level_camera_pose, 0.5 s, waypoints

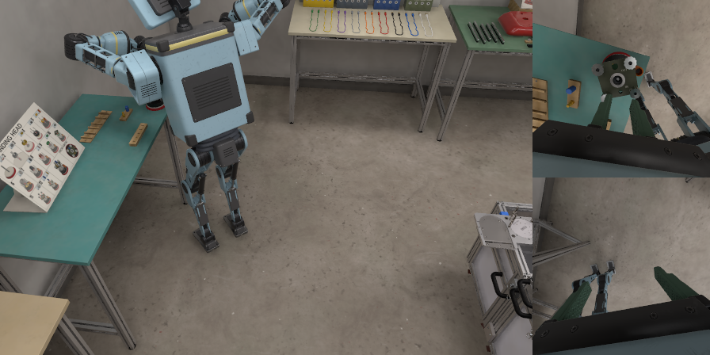R -229 1115 2123, -1 100 -1, 84 1 55, 110. L -621 1126 1892, 0 100 0, 99 0 -11, 32. Base. Camera 2107, -1 70 72, 100 2 0
R443779781499600499584501555110 L345782723500600500599500489032 B500500500

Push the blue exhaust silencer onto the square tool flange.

L321788716500600500596500529032
